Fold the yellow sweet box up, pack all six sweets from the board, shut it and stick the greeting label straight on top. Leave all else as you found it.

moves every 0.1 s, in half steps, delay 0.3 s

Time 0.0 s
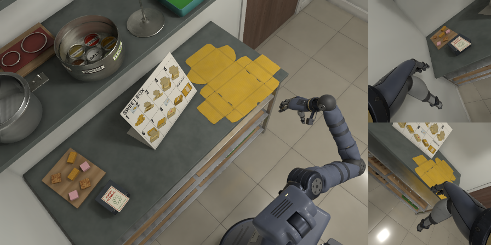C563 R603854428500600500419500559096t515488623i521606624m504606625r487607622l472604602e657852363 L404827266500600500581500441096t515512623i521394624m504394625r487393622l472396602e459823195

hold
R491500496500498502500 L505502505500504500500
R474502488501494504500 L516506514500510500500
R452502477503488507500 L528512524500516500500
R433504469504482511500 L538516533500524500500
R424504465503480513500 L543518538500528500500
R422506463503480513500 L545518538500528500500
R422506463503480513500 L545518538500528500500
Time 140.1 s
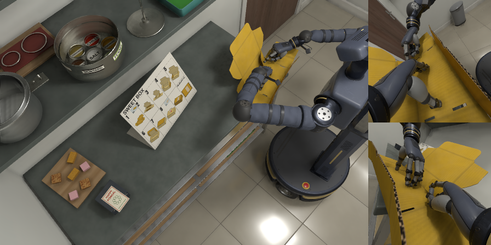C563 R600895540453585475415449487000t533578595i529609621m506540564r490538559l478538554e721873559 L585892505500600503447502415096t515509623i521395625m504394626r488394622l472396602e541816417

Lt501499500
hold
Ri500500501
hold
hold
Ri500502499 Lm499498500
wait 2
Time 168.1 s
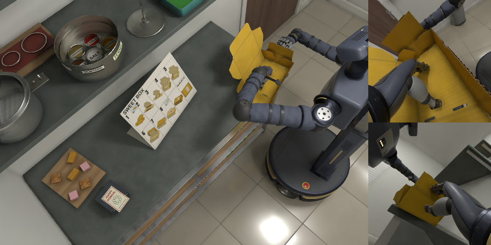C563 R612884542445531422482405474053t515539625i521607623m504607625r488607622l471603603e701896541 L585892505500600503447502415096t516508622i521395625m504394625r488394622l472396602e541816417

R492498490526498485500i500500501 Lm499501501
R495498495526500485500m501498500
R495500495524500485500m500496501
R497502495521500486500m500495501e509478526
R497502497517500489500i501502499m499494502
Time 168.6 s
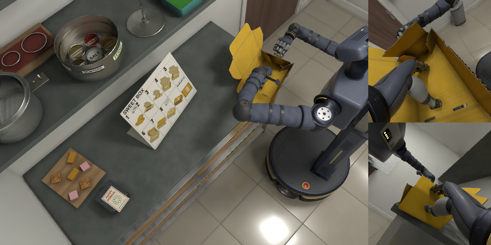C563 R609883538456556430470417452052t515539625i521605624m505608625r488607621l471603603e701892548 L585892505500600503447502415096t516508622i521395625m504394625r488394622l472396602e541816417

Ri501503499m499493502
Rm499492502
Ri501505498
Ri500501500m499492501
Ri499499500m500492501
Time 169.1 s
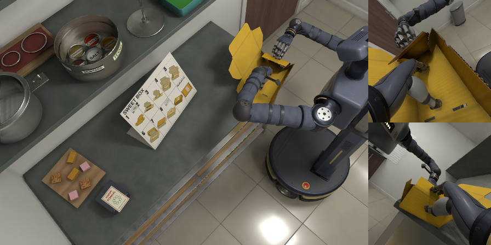C563 R609883537460567437465425444052t515539625i521605624m504607625r488607621l471603603e702888552 L585892505500600503447502415096t516508622i521395625m504394625r488394622l472396602e541816417

hold
Ri500499500m501493500
Ri500499501
Ri500498501m501494500 Lm500501501
Ri500499501m501495501
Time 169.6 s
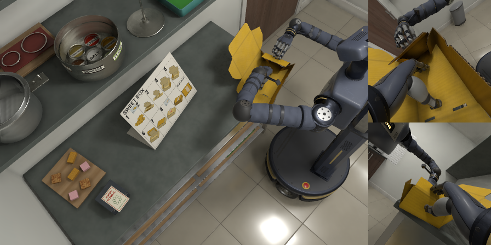C563 R609883537460567437465425444052t515539625i521606624m504606626r488607622l471603603e702888552 L585892505500600503447502415096t516508622i521395625m504394625r488394622l472396602e541816417

Ri500501500m501496501
Rm500497502
Rm500498502
Rm500498502
Rm499499501 Lt499500500
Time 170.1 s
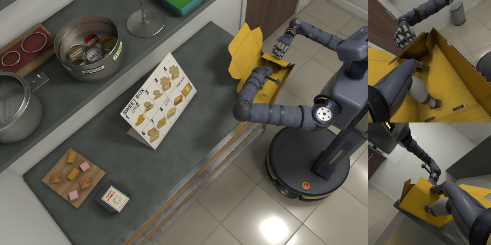C563 R609883537460567437465425444051t515539625i521605624m504606625r488607621l471603603e702888552 L585892505500600503447502415096t516508622i521395625m504394625r488394622l472396602e541816417

Rm499499500
Rm499499499
Rm499498498
hold
Rm499496499
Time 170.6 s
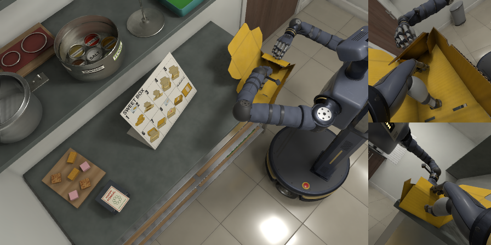C563 R609883537460567437464425444052t515539625i521606624m504607626r488607622l471603603e703888552 L585892505500600503447502415096t516508622i521395625m504394625r488394622l472396602e541816417

Ri500499500m500495501
Rm500494503
Ri500497501m501494504
Ri500495502m501493504
Ri500498501m502493504
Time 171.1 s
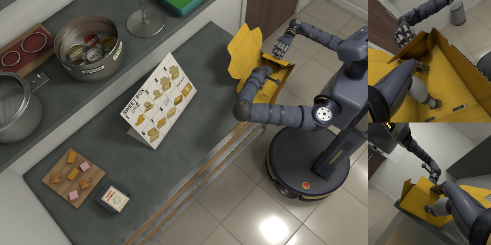C563 R609883537460567437464425444052t515539625i521606624m503607624r488607621l471603603e702888552 L585892505500600503447502415096t516508622i521395625m504394625r488394622l472396602e541816417

Ri500502499m502494502
Rm501495500 Lm500500501
Rm501499498
R500504500m500503497
Ri500507498m499504496
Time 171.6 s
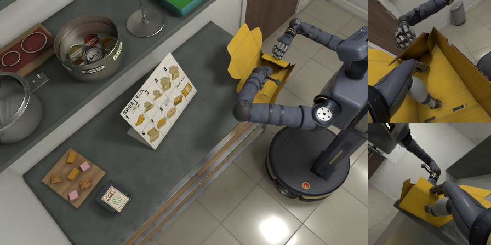C563 R609883537460566437464425444050t515539625i521602625m505606628r488607622l471603603e702888552 L585892505500600503447502415096t516508622i521395625m504394625r488394622l472396602e541816417

Ri500507497m499502496
Ri501507497m498500498
Ri502507497m500498502
Ri502507497 Lm499500501
Ri502507497m501498503
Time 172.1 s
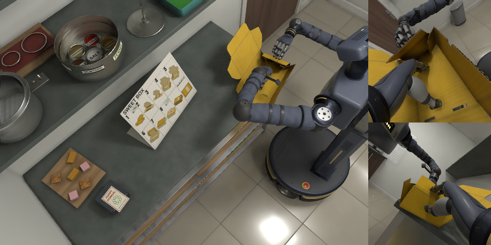C563 R609883537460567437464425444053t515539625i521605624m503608622r488607621l471603603e703888552 L585892505500600503447502415096t516508622i521395625m504394625r488394622l472396602e541816417

Ri500501500m502496504
Ri499498501m502495504
Ri499497501m502494503
Rm502493501
Rm502495499
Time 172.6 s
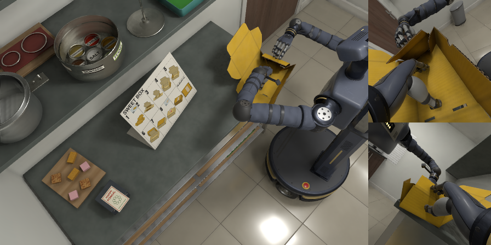C563 R609883538460567437464425444054t515539625i522609623m504607626r488607621l471603603e703888552 L585892505500600503447502415096t516508622i521395625m504394625r488394622l472396602e541816417

R498504500m501499498
Rm500502497
Rm499501497
Rm498501498
Rm497500500
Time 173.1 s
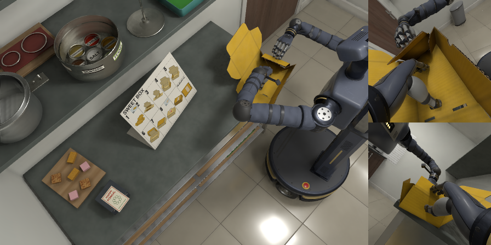C563 R609883537460567437464425444052t515539625i521606624m505606625r488607621l471603603e703888552 L585892505500600503447502415096t516508622i521395625m504394625r488394622l472396602e541816417

Ri499497501m496499503 Lm500500501
Ri499493502m498494504
Ri499493502m500493505
Ri500497501m502492504
Ri501496501m503492503
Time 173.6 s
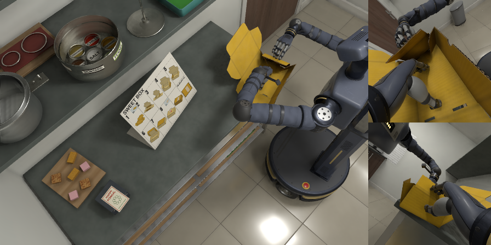C563 R609883537460567437464425444052t515539625i521605624m502608624r488607621l471603603e703888552 L585892505500600503447502415096t516508622i521395625m504394625r488394622l472396602e541816417

Ri501498501m504493500 Lt500500501
Ri500503499m505498498
Ri500505499m504504496
Ri500509497m502506495
Ri500513495m498506496 Lt500500499
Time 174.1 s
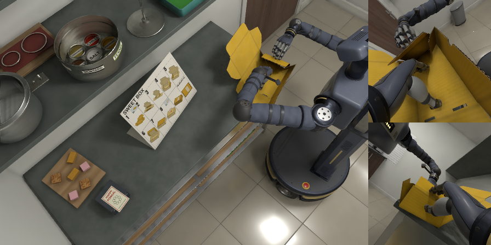C563 R609883537460566437464425444048t515539625i521600626m505604627r488607621l471603603e703888552 L585892505500600503447502415096t516508623i521395625m504394625r488394622l472396602e541816417

Ri500513494m494503498
Ri500506497m492499502
Ri500496502m492493505
Ri500494503
Ri500495502m500493505
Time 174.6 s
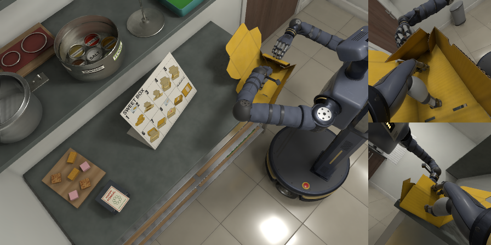C563 R609883537460567437464426444058t515539625i521614621m504611622r488607621l471603603e703888552 L585892505500600503447502415096t516508622i521395625m504394625r488394622l472396602e541816417

Ri500497501m505489504 Lm499500500
Rm509487502
Rm509490501
Rm509496499 Lm500500501
Rm505501497
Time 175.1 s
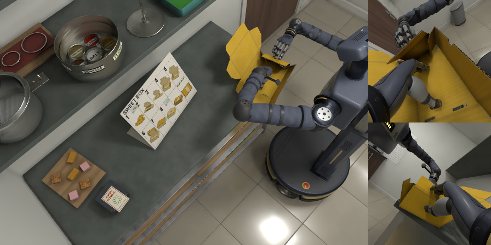C563 R609883537460567437464425444052t515539625i521606624m502607628r487606622l471603603e703888552 L585892505500600502447502415096t516508622i521395625m504393625r488394622l472396602e541816417

Rm500506496
Rm493507495
Rm491508497
Ri500498501m490505499
Ri500493502m496499503
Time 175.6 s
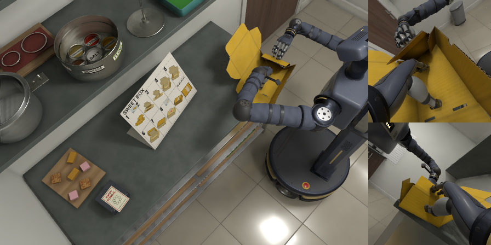C563 R609883537460567437464425444052t515539625i522606624m509606624r487606622l471603603e703888552 L585892505500600502447502415096t516508622i521395625m504393625r488394622l472396602e541816417

Rm502495503
Ri499493502m504495503
Ri499493502m506493502
Ri499493502m507491502 Lm500500502
Ri500493502m507489502
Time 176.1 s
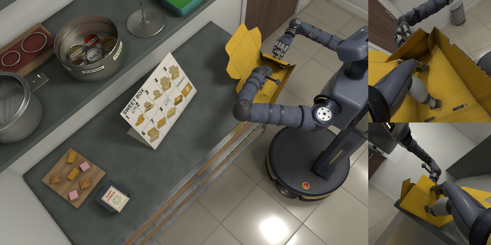C563 R609883537460567437464425444053t515539625i521603625m501610624r487606622l471603603e703888552 L585892505500600502447502415096t516508622i521395625m504393625r488394622l472396602e541816417

Ri500494502m504491502
Ri501497501m499495501
Ri501503499m494499500 Lm499501501
Ri501511496m491502499
Ri501514495m491506498
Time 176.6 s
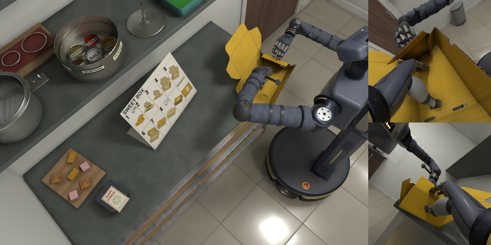C563 R609883537460566437464425444046t515539625i521598627m509603626r487606622l471603603e702888552 L585892505500600503447503415096t516508622i521395625m504393626r488394622l472396602e541816417

Ri500513495m491507497 Lm499500500
Ri500507497m496507498
Ri500498501m502504499
Ri500496501m509499502
R500500502i500497501m509492503
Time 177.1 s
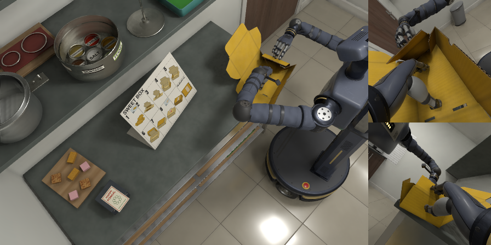C563 R609883537460567437464425444056t515539625i521610622m498609624r487607622l471603603e703888552 L585892505500600503447502415096t516508622i521395625m504394625r488394622l472396602e541816417

R504496511i499496501m509488504
R511492523i499495502m506485503
R523484538i500498501m502486502 Lm500501501
R532482550500502500500i500502500m496491500
R543488556500510500500m495503499
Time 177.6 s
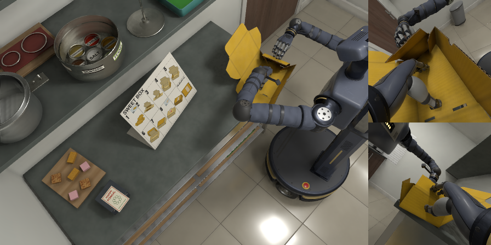C563 R610882539460567437464426444051t515539625i521605624m509605626r487607621l471603603e703887553 L585892505500600502447502415096t516508622i521395625m504393625r488394622l472396602e541816417

R556500553500516498500i500503499m495511498
R562508536500522498500
R560512515500526498500m499505499e593488469
R560514496502530498500
R561516484502532498500
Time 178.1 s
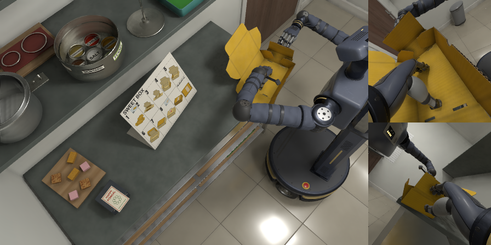C563 R623880552453567442458426448051t515539625i521606624m504605626r487607621l471603603e716884553 L585892505500600502447502415096t516508622i521395625m504393625r488394622l472396602e541816417

R560518468500534498500
R555520454500534498500
R547524441500534498500
R541526431500534498500
R539524424500532498500e560490355 Lm499501502
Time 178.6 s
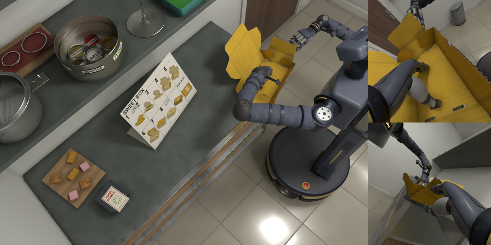C563 R637884548441569458444427460052t515539625i521606624m504606625r487607621l471603603e742883532 L585892505500600502447502415096t516509622i521395625m504394625r488394622l472396602e541816417

R533524423500530498500
R506526424500526498500
R475528423500520498500
R459530424498514498500 Lm500501501
R457528425498514498500
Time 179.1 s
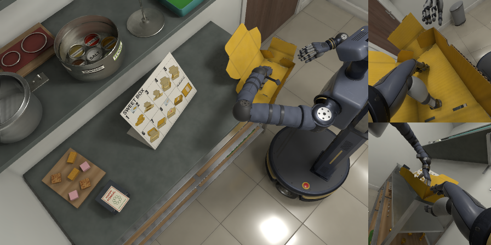C563 R647890529432570478433428479052t515539625i521606624m504606625r487607621l471603603e754880495 L585892505500600503447502415096t516508622i521395625m504394626r488394622l472396602e541816417

R463516445500510500500
R470504469500506500500
R473496492 Lm500501500
R476494505
R486494509
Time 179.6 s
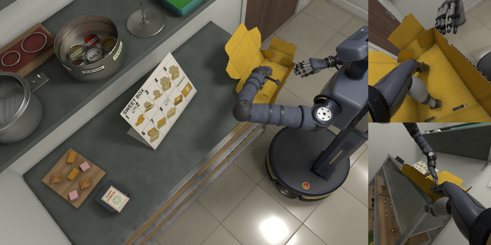C563 R637896511430571488430429488052t515539625i521606624m504606625r487607621l471603603e751881479 L585892505500600503447503415096t516508622i521395625m504393626r488394622l472396602e541816417

R495498505l501503498
Rl502504497
Rl501503498
Rl499501500
Rl498500500
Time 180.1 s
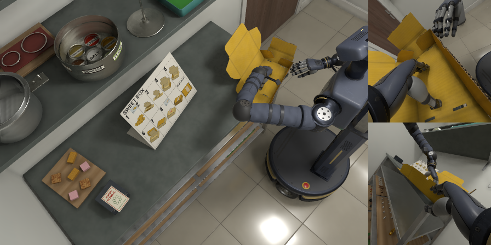C563 R634895512430571488430429488052t515539625i521606624m504606625r487607621l473604602e750883482 L585892505500600502447502415096t516508622i521395625m504393625r488394622l472396602e541816417

hold
Rl499500500
Rl499500500 Lm500502502
Rl499499501
Rl501496502
Rl502495503
Rl501499500
Rl499503499
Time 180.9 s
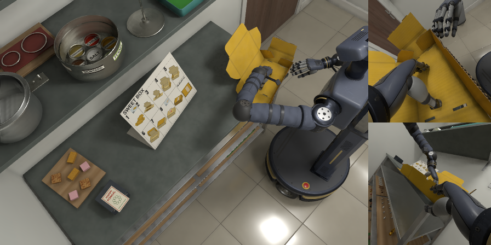C563 R634895512430571488430429488052t515539625i521606624m504606625r487607621l471604603e750883482 L585892505500600503447502415096t516508622i521395625m504393625r488394622l472396602e541816417

hold
Lm499502501
hold
Rl499501500
hold
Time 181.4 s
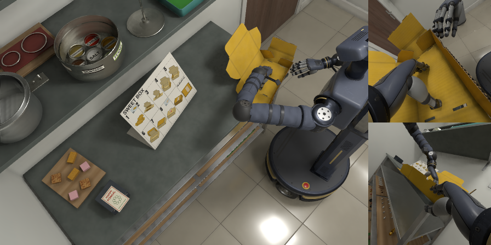C563 R634895512430571488430429488052t515539625i521606624m504606625r487607621l471604603e750883482 L585892505500600503447502415096t516508622i521395625m504394625r488394622l472396602e541816417

hold
Rl500501500
hold
hold
hold
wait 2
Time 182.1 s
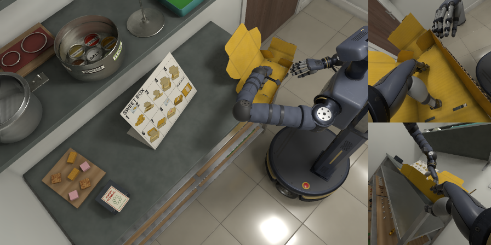C563 R634895512430571488430429488052t515539625i521606624m504606625r487607621l471604602e750883482 L585892505500600503447502415096t516509622i521395625m504394625r488394622l472396602e541816417

hold
hold
Lm500502500
hold
hold
Lm500502501
Rl502498501
Rl501500500 Lm500502502
Rl499500500
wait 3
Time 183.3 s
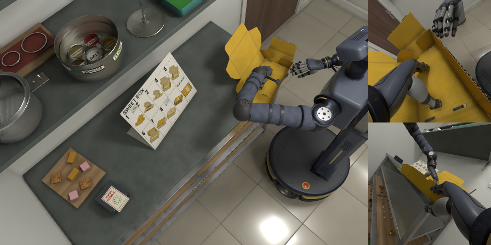C563 R634895512430571488430429488052t515539625i521606624m504606625r487607621l472604603e750883482 L585892505500600502447502415096t516509622i521395625m504393625r488394622l472396602e541816417

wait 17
Lm499503502
hold
hold
hold
hold
hold
Lm500502501
hold
hold
hold
hold
hold
R489500504498496510500
R480498508495490522500
R477498511493486525500l502498501
R478498510493486523500l504496502
R484500507497492514500l504495502 Lm500502501
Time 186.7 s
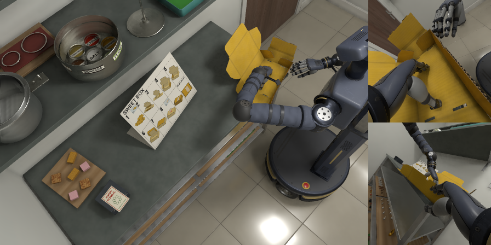C563 R632894512427567486434426487052t515539625i521606624m504606625r487607621l470603603e747886483 L585892505500600503447502415096t516509622i521395625m504394625r488394622l472396602e541816417

Rr500502500l499501499
Rr499503500l497504498
Rr498505499l497503499
Rr497506499
Rr496506498l499501500
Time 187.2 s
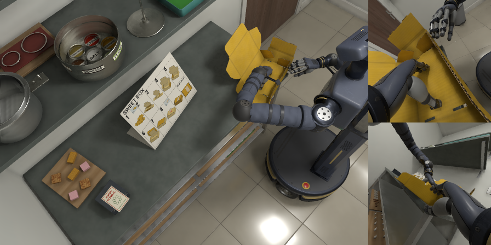C563 R629894514420556478446417485052t515539625i521606624m504606625r488606622l473601604e742891485 L585892505500600503447502415096t516509622i521395625m504394625r488394622l472396602e541816417

Rr495506497
hold
Rr495505497
Rr496504498 Lt499500500
Rr498502499 Lm500502500
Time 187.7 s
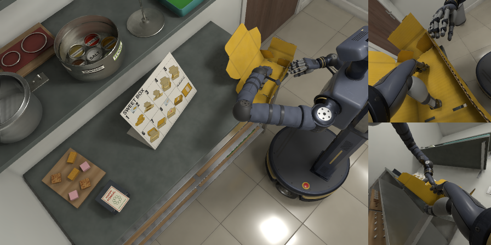C563 R629894513420556478446417485052t515539625i521606624m504606625r487608621l471603603e742891485 L585892505500600503447502415096t516508622i521395625m504394625r488394622l472396602e541816417

Rr499501501
Rr500498502
Rr501495503
Rr501496503 Lm501502502
Rr501496502
Rr500499500 Lm501503502
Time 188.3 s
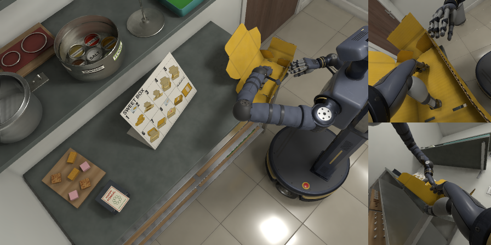C563 R629893514420556478446417485052t515539625i521606624m504606625r487608621l471603603e742891485 L585892505500600502447502415096t516509622i521395625m503393624r488394622l472396602e541815418

Rr498502498
Rr498504497l501502499
Rr498505497l502503498
Rr498506497l501501499
Rr498507498l499499500
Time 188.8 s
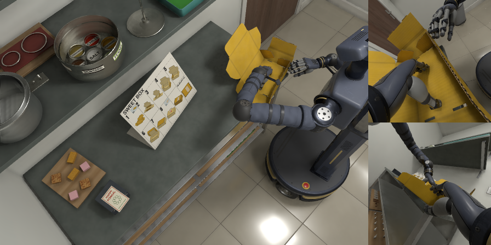C563 R629894514420556478446417485052t515539625i521606624m504606625r488604623l471603603e742891485 L585892505500600503447502415096t516509622i521395625m504393625r488394622l472396602e541816417

Rr499506499l498499501
Rr499502501l499499501
Rr499499502
R503500505r498497503
R512498511500496498500r498495502
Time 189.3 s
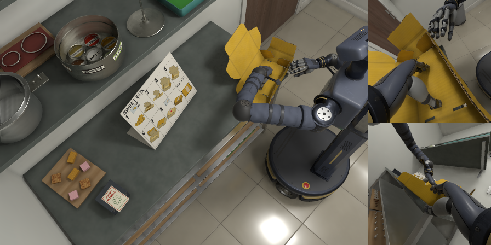C563 R629894514420556478446417485052t515539625i521606624m504606625r488609620l471605602e743890485 L585892505500600503447502415096t516509622i521395625m504393625r488394622l472396602e541816417

R526496522501492496500r498494501l500501500 L501512496495500503500
R540494531501490494500r500498499 L501512496497500505500
R544490544501488494500r501502498 L501512496499502506500t500500501
R537486565501484494500r502504499e515490583
R528484580502480492500r501503499 L499512496497500503500t500499500
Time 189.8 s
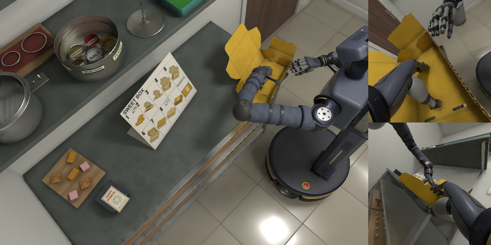C563 R633893517422557475445418482052t515539625i521606624m504606625r486603623l471603603e746889490 L585892505499600503447502415096t515509622i521395625m504393625r488394622l472396602e541815417

R523482585504480493500 L499514496499500506500
R515480585504480493500
R495480583504478491500 L499512496499500504500
R470482584504476491500 L498512498499500506500t501500500
R451484586506474491500e436478636 L498512498
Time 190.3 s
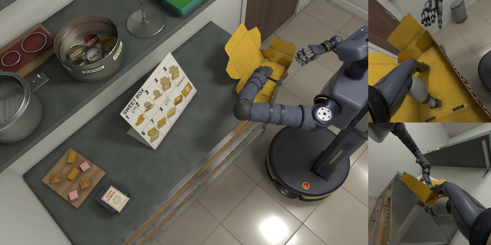C563 R643888537431563464444422470052t515539625i521606624m504606625r487607621l471603603e747886515 L585892505495600505447502415096t515508622i521395625m504393625r488394622l472396602e541814417

R440486581506476491500 L498512498499500504500
R430490571506480493500 L501512496499500504500
R419492563505482495500 L501512496499500504500m500503501
R414494557507484495500 L499512496499500504500
R413494555507484495500l499501499 L499512496499500504500
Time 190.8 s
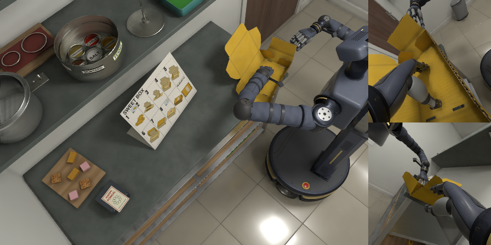C563 R633885556445569453446428456052t515539625i521606624m504606625r487607621l471603603e728882548 L585892505492599507447502415096t516509622i521395625m504394625r488394622l472396602e541813417

R411496553507486495500 L499512496499500504500
R408496548507486495500 L499512496499500504500
R404500539507486495500 L499512496501500504500
R401504532507488495500 L497512495501500504500m501503501
R402506528507490495500 L497512495499500504500
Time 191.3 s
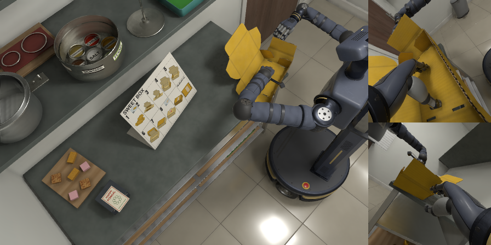C563 R611884571456574449451433444052t515539625i521606624m504606625r487607621l471601604e696877563 L586892505488599509447501415096t515509622i521395625m504394625r488394622l472396602e541814417

R408506517507492497500 L497512495499500504500i501498499
R425504486502494500500 L498512498501500504500
R444506457495496505500 L498512498501500504500t501500500
R455506443491496506500 L499512496501500504500m501504501
R459502444491496506500e486518481 L497512495501500504500i500496499
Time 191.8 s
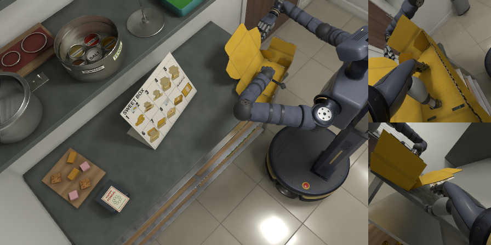C563 R585885577465577448456437436052t515539625i521606624m504606625r487607621l471601604e665866566 L586892505484598511447501415096t516509622i521396625m504393626r488394622l472396602e541815417

R466494450493496505500
R480482461498496502500 L498514498502500502500
R499466477505494497500 L498514498502500502500
R513454488509492496500 L497514497500500502500m501503500
R516450491507490497500
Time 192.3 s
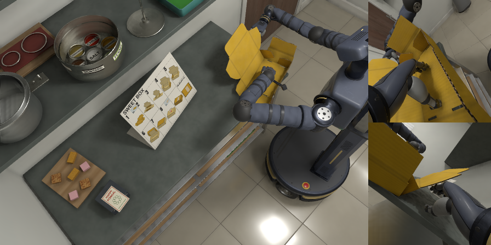C563 R575884564464572441461431439052t515539625i521606624m504606625r487607621l471601604e660869561 L586892505481597513447501415096t516509622i521393624m504394626r488394622l472396602e541816417

R517452489500490498500 Li500501500
R519452488498490500500 Lt502499501
R519454486496490501500 Li501501501
R522454482496490501500
R523458480496488501500 Li500502501m501502501
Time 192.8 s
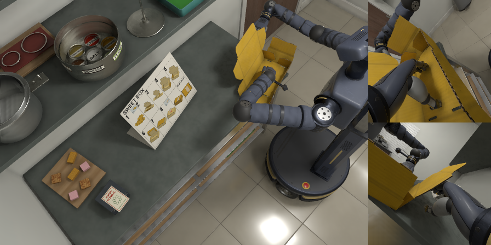C563 R579872560470576442465435433052t515539625i521606624m504606625r487607621l471601604e662867564 L586892505479597513447500415096t516509622i521392623m504394625r488394622l472396602e541816417

R525460479495488503500 Li500502501
R529464480494490501500
R536472477496492499500e523506505 Li500502501
R536480477498492500500
R531488480498494502500 Li500502501
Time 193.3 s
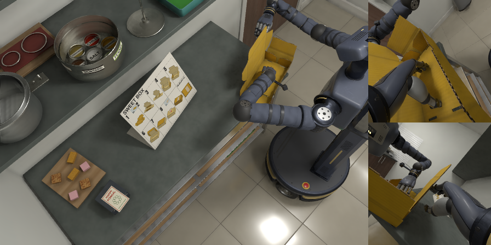C563 R586860554474573437473432432052t515539625i521606624m504606625r487607621l471601604e664867564 L586892505479597513447500415096t516509623i521393624m504394625r488394622l472396602e541816417

R521494486498494500500 Lm500501500
R509498494 Li500503501
R503500497500498500500
Ri503502499 Lt502499500
R498500500
